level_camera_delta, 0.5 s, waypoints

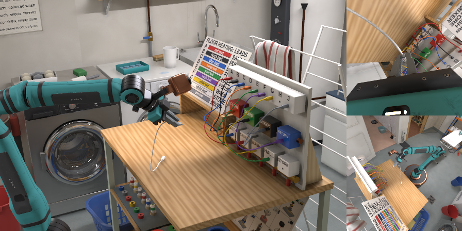R -20 680 1653, 64 70 31, 9 -48 87, 13. Camera 932, -2 37 93, 100 4 0

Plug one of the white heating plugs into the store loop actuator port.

R536485291511459494487
